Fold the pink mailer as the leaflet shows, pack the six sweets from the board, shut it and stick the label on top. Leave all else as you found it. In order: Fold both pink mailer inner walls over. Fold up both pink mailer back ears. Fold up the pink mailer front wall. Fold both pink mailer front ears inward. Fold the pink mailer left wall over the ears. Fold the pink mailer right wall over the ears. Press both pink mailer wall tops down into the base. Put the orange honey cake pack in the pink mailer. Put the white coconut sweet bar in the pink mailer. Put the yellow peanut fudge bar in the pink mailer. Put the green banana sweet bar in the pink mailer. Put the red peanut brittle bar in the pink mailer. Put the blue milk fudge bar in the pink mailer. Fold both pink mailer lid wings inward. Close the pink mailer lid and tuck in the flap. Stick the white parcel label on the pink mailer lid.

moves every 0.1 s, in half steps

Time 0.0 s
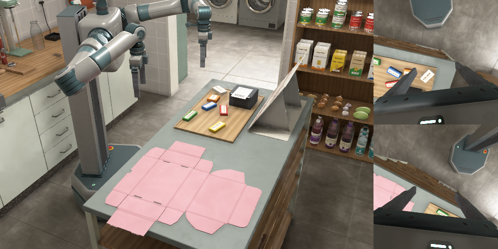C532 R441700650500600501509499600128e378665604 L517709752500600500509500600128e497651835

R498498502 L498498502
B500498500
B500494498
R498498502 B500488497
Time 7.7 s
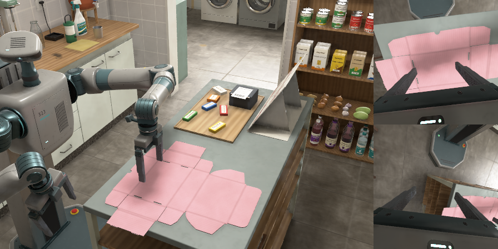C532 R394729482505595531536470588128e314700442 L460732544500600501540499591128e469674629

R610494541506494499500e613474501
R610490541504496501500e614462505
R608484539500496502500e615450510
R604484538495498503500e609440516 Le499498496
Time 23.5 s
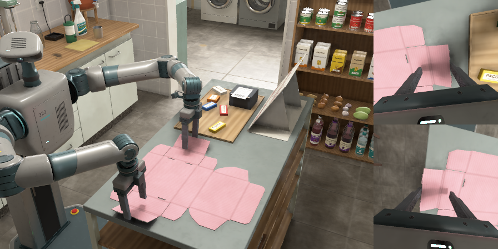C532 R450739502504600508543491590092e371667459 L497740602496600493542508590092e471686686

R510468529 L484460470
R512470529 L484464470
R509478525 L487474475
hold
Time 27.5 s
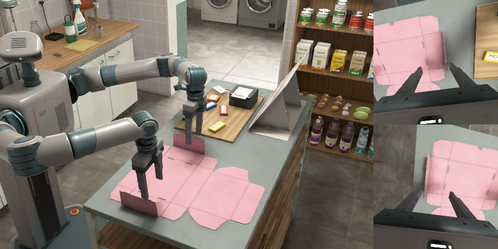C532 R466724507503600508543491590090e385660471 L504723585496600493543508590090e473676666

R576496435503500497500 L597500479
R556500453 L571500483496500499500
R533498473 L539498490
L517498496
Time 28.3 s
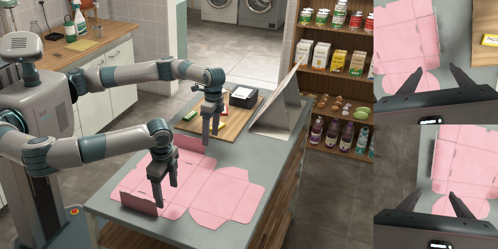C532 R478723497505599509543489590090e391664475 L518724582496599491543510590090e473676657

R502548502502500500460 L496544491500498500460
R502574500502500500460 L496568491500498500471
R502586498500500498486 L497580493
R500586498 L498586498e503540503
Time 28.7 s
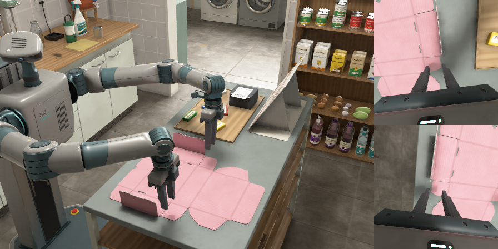C532 R478733498504599510542489590040e392668474 L518732581496599491542510590040e474681657

R500580500 L498582498e504540499
R498566502 L498570500
R498552502 L498554502
R497538503 L498540502
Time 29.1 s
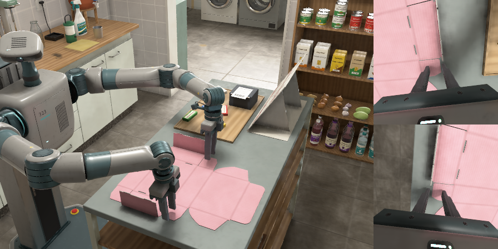C532 R479744498505599510542489590040e392673473 L518744580495599491542510590040e474686658

R498528502 L498526502
R498514502 L498514502
hold
hold
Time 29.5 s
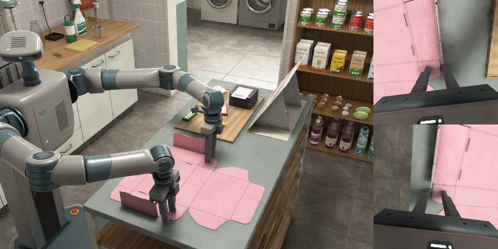C532 R479747498506599510542489590040e392675472 L518747580496599491542510590040e474688658

R502508511 L494506492
R504506519 L489506485
R508506526 L486506478
R511506531 L483506474
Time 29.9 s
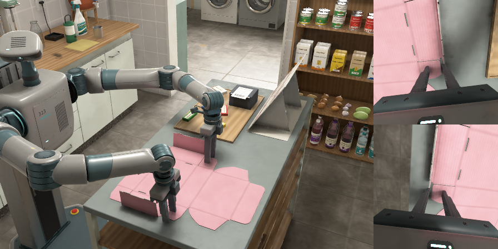C532 R479747499505599509543490590040e393675474 L518747580496600492542509590042e474688657

L486506478
R508504518 L489504483
R507502516
R507500516 L491500486
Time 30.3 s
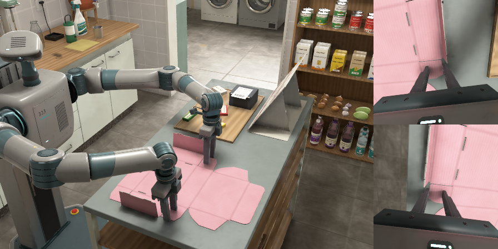C532 R480747500504600508543491590043e395675475 L517747579497600493542508590043e474688656

R505498515 L491498486
R505496515 L491494488
R505492513 L491492488
R505490515 L491488488
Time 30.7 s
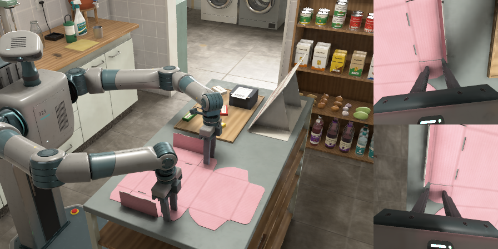C532 R480747500504600508543491590043e395674475 L517747578497600493542508590043e474688656

R505484515 L491482486
R504478517 L489478485
R504474517 L487474485
R506470520 L487472483496502501500
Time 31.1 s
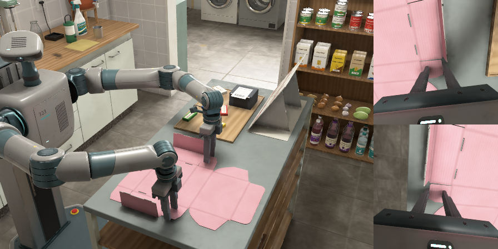C532 R480745500504600508543491590043e394673475 L517745578497600493542508590043e474686656

R507466522 L486466478
R508462526 L485462474
R511458533 L481458467
R515456540 L479458458
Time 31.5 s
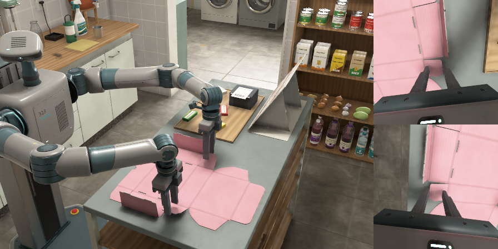C532 R481739501504600508543491590042e395671477 L516739577497600493542507590043e474683654

R519458551 L475458447
R525460561507500497500 L469462438493502503500
R529468570513500495500 L465470428484502507500
R533478579523500491500 L462482424477500511500
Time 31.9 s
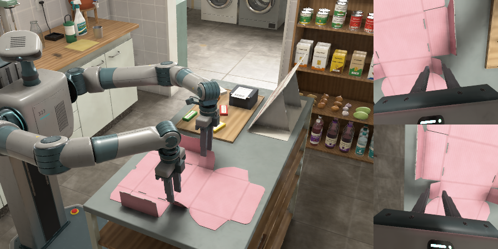C532 R484731508505599509543490590042e399667481 L513731570497600492543508590042e473679648

R536494584534500485500e509524504 L461498419467500517500
R538510586541500483500 L459514417461500520500
R535530582543500481500 L461532419458500521500
R532548575543500483500 L465548427458500521500
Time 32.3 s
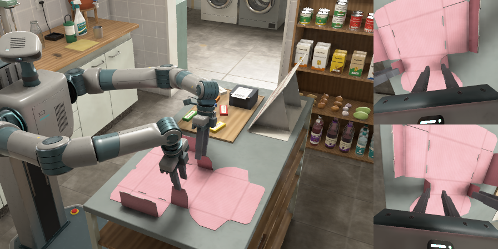C532 R490728521514596526541471586038e399670482 L507728557489596475541528587039e473683646

R528560560541500483500 L472560442461500520500
R523546550537500482500 L472546451461500518500
R510538535533500483500 L476538468466500513500
R503538523526500485500 L482536480473500512500
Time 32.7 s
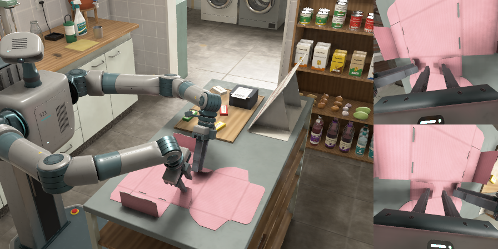C532 R494738529521587544537451579040e397682477 L503738549479588457537548579041e474695651

R501534513519500490500 L491532488480500508500
R501528506513500495500 L495526495486500507500
hold
R499512504502500498500 L498512500498500502500
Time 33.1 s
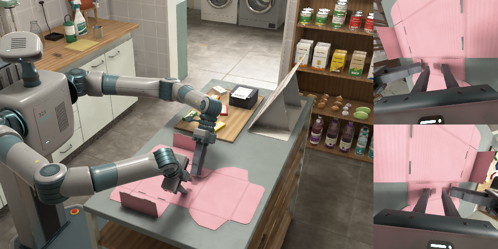C532 R494741530525582552535442574040e395688474 L502741548476582448536557574040e474701654

R500500502495500503500 L498500502506500499500
R498486498488500506500 L501484504513500495500e501466476
R493464486479500512500 L505464515523500491500
R486444472470500514500 L512446529530500486500
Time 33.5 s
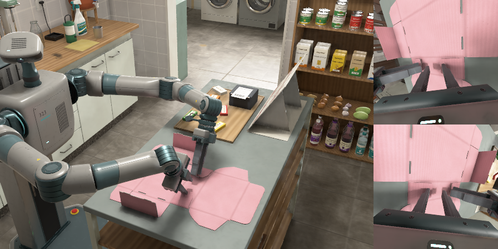C532 R494740530523585548536447576040e397685475 L503740548478585453537552577040e474698652

R474436459463500516500 L516438547537500482500
R468442452461500518500 L520442556539500482500
R472452453468500515500 L521452552533500483500
R473458457473500512500 L517456545525500487500
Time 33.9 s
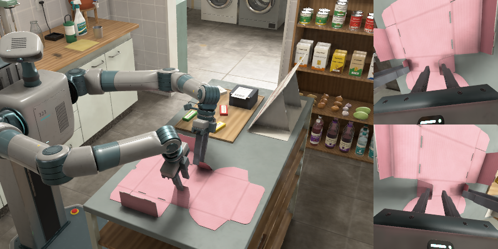C532 R490731523515594531540465585040e398673480 L506731556486594470541533585040e474685648

R465454463477500511500 L507452549523500489500
R449446464475500513500e490442510 L495444560525500489500
R429442468475500513500e477434501 L480438571525500487500
R417442475475500513500e469440493 L468440577525500487500
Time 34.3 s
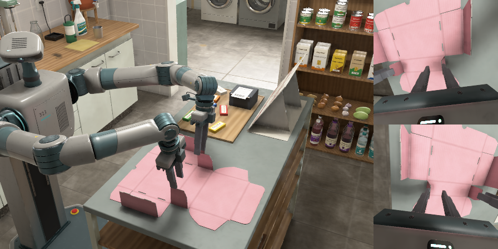C532 R486725518510597520542477588040e396664480 L507725562491598481542521588040e473677650

R423456485479500510500e470456489 L464454570521500490500
R438470492486500507500e479470491 L467470554516500493500
R462484496 L478484534
R480492499497500503500
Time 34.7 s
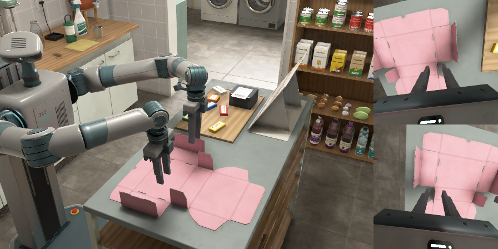C532 R474718515505599509543489590040e391657478 L502717573497600492543509590040e472672655

hold
hold
hold
R489498512498512502515 L493496494497488503506
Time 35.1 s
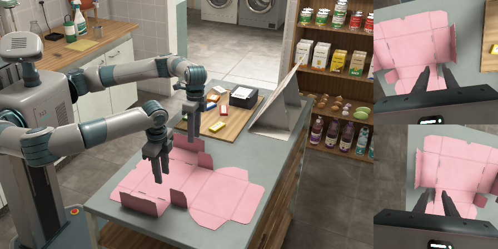C532 R473718515504599509543490590040e391657478 L501717574497600492543508590040e472672656

R477496528498526502500 L487494487497474505500
R459492552498550502500 L475492474493450513500
R442488575499572504500e484456509 L466490461490430516500
R428486592499592504500e480436518 L458490451488412524500
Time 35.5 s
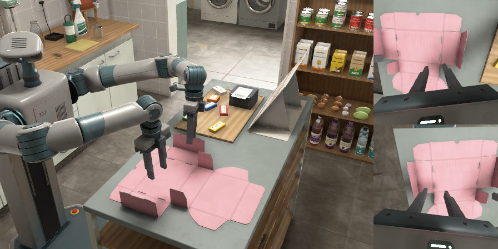C532 R467717523505600506566492575055e389653478 L498716569493599487516514598046e472672655

R421488603499604504500e481426529 L456490443488402526500
R418494607499610504500e485426538 L454494440489396532500
R416502608500612502500e490428545 L454498438490394535500
R415508606500612502500e492430552 L455506436489394539500
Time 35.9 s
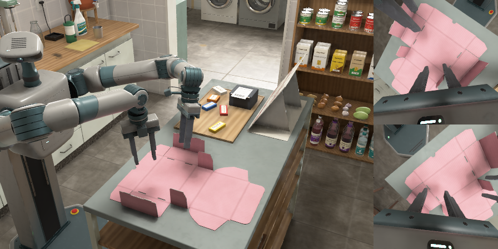C532 R455716540507600502596493526055e386641483 L491716560487596476460517590046e473673654

R412516607500614500500e497428561 L453512436490392543500e502516498
R416528600500606500500e501436566 L454524438492398543500
R427548586500592498500 L461540448495412540500
R445568563500570498500 L470560460497432532500
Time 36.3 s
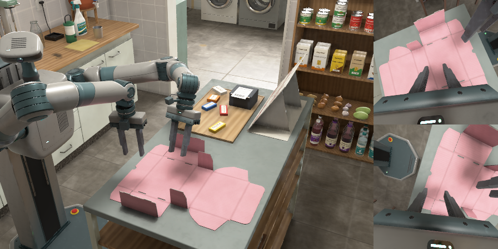C532 R442721555507600497595492471055e385630494 L485720551482592464417506556046e473676655

R464584539500544500500 L479576475497456522500
R479586522502524500500 L487578487497476514500
R489572512 L493568494
R494550507 L494546499
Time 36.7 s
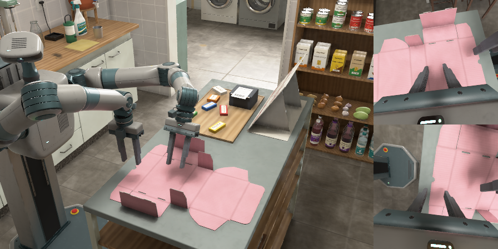C532 R439734559507600496590493457055e390631498 L483732549480590461410499543046e474683656

R497526503e515512505 L496526501500498500500
R498512502
hold
hold
hold
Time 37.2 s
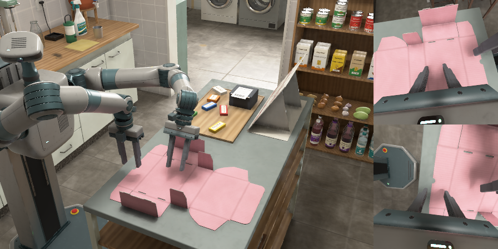C532 R439737559507600497590493457055e391632499 L483734549481590460409499542046e474685657

R498498500
R500504500 L498508500
R505516497 L500528498
R507530497500498500500 L500546498
R507542497 L500556498
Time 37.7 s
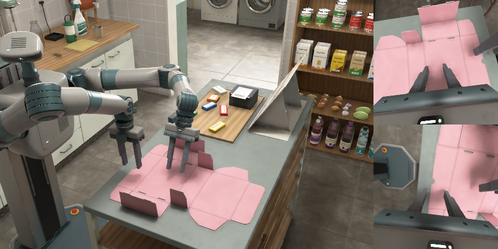C532 R440739559507600497590493457055e392633499 L483738549481590461409499542046e474687657

R502546498 L500554498
R498542500 L498546500
R496532499 L498538502
R496524499 L498530502
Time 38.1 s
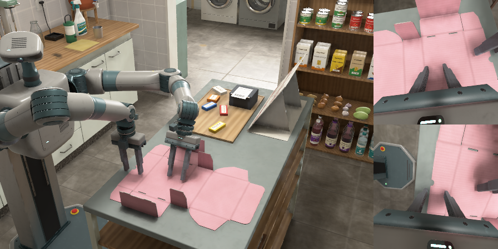C532 R441745559506600497591493458055e395637499 L483745548481590461409499542046e475691657

R498516500 L498522500
R498510500 L498522500
hold
hold
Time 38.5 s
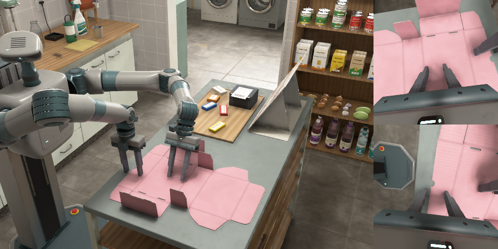C532 R440747559507600497591493458055e396638499 L483746548481590460409500542046e475692657

R510504494
R516504491
R523504487 L496522501
R528504486
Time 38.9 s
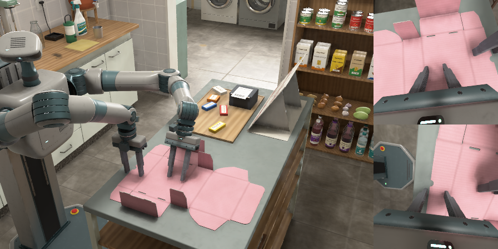C532 R441747558506600497591494458055e397639498 L483746548481589460409500542046e475692657

R523502489 L491522502
R518500492
R516498491 L489522502
R516496491
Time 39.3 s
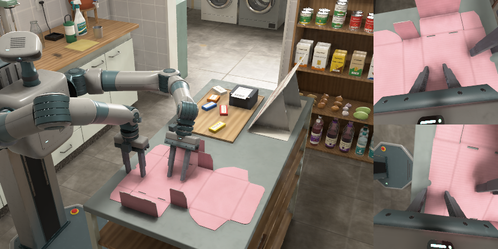C532 R443747558504600498591495458058e397640498 L483746548482589459409500542046e475692658

R516494491
R514492491
R514490493
R513486495 L492522500
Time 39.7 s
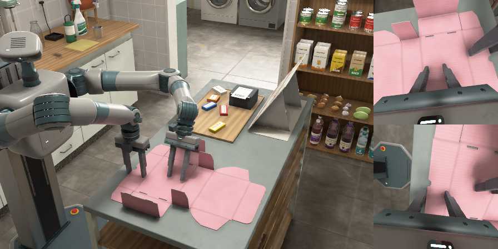C532 R443747557504600498591495458057e397640498 L483746549481590460409500542045e475692658

R515484495
R517480496e494484509
R518476494497502493500e492482508
R518472494
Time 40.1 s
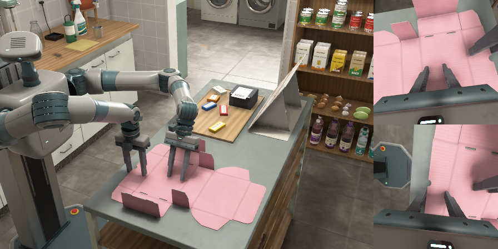C532 R445745557505600497591494458055e396639498 L483746549481590460409500542045e475692658

R512470494
R510464494
R512458491
R518456484501498496500
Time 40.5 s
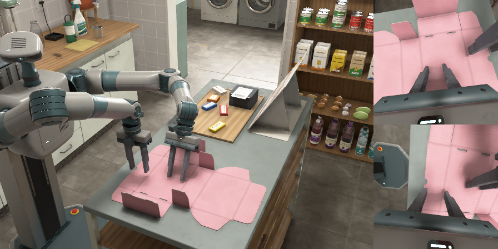C532 R447740556507600496590492458055e395636498 L483746549481590460409500542045e475692658

R526456475504498493500
R535458465507498489500
R543464454507498485500
R551470448509498479500e469506454
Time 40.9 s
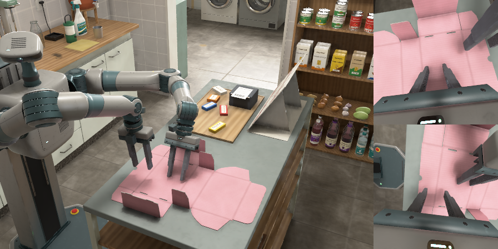C532 R452733551512599499590489459055e391636493 L483746549481590460409500542045e475692658

R556482445507498477500
R556494443507498477500
R553512446507498479500
R550528450507498485500
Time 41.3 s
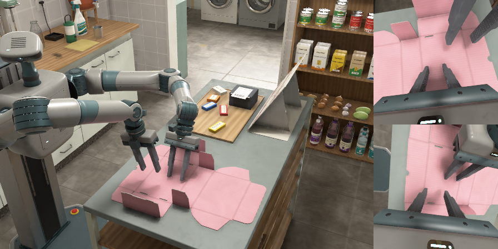C532 R461732543523597503589480459055e386638486 L483746549481590460409500542045e475692658

R546540461505498489500
R541548472
R531548482499500494500
R523544491
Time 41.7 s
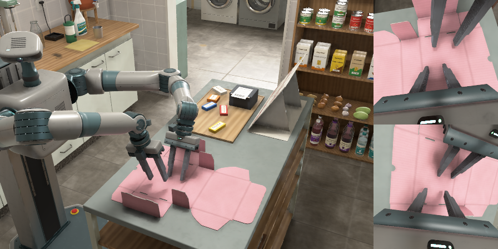C532 R468738537528596505588477459055e388644483 L483746549481590460409500542045e475692658

R513534495
R507524497
hold
R500504500
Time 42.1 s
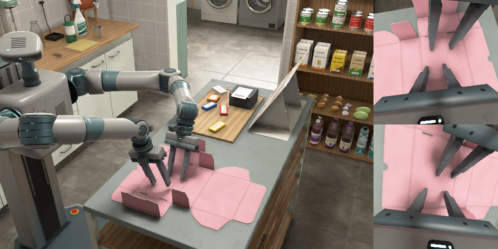C532 R470743537529596505588476459055e390647483 L483746549481590460409500542045e475692658

R496488501
R489472504e491486502
R480454508502500502500e483474502
R468444515
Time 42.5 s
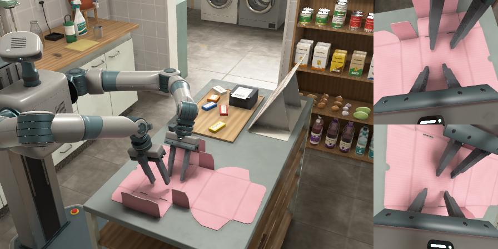C532 R469740537529596505588476459055e388645483 L483746549481590460409500542045e475692658

R457442527499500506500
R448448538494502509500
R453458535
R462464524495502505500
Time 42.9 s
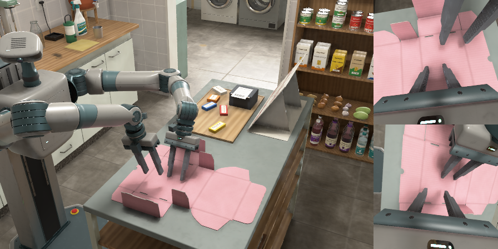C532 R462732542526597503588478459055e386638486 L483746549481590460409500542045e475692658

R457466511
R445464500502500502500
R422466491507500506500
R402470480512500511500e431494443
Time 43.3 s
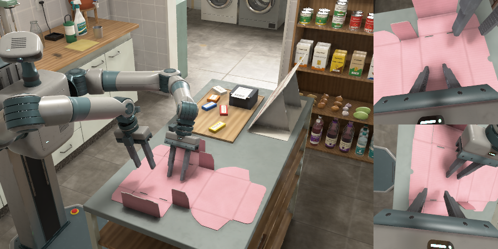C532 R454727543525597503589479459055e381634484 L483746549481590460409500542045e475692658

R384480470517498514500e414508425
R373488463521498517500e405522413
R375492465523498517500e405532413
R388496471521498517500e415536423
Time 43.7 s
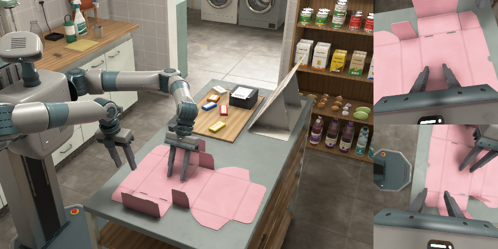C532 R436724538517598513590489458055e366635472 L483746549481590460409500542045e475692658

R411496478517498514500e433532442
R436496485512498511500
R461496491
hold
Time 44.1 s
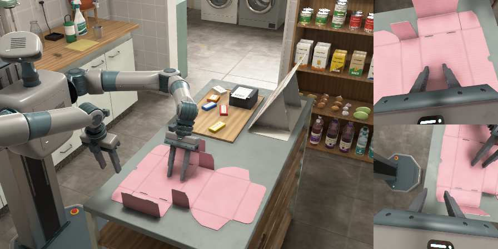C532 R424723535511597521591498458055e357639464 L483746549481590460409500542045e475692658

R492498498502500502500
hold
hold
R500500500
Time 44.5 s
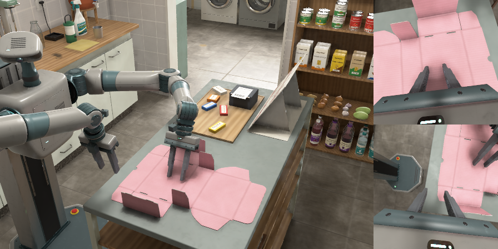C532 R423723535511597521591499458055e356640463 L483746549481590460409500542045e475692658

hold
hold
R500500500
hold
R500500500
R500500500
hold
R500500500
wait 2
R499496512497500497500 L492516500
